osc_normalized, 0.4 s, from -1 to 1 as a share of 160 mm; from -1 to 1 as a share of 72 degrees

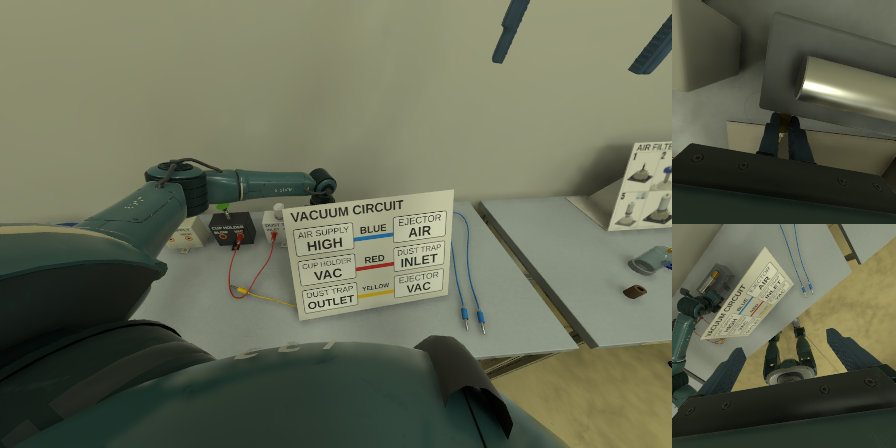R 451 -69 562, 0 0 -100, 0 -100 0, 110. L 519 258 57, -1 1 -100, 47 -88 -1, 13. Base. Head 24 46. Camera 103 32 603, 64 28 -72, 40 -92 0

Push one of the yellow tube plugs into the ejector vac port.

[0.000, 0.000, 0.000, 0.000, 0.000, 0.000, -1.00, 0.115, 0.065, 0.001, 0.003, -0.003, 0.001, 1.00, 0.000, 0.000, 0.000, 0.000, 0.000]
